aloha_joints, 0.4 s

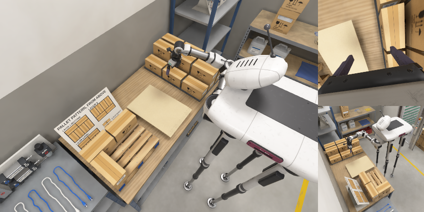R joints 81 98 -70 108 -81 98 31, 678 -203 1116, 17 -1 -98, -4 -100 0, 107. Torso joints 686. Base. Camera 157 653 2081, 34 -45 -83, -80 -61 0
[1.419, 1.705, -1.221, 1.890, -1.418, 1.707, 0.549, 0.97, 0.686, 0.000, 0.000, 0.000]

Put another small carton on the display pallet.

[1.426, 1.733, -1.284, 1.586, -1.431, 1.736, 0.245, 0.97, 0.686, 0.000, 0.000, 0.000]
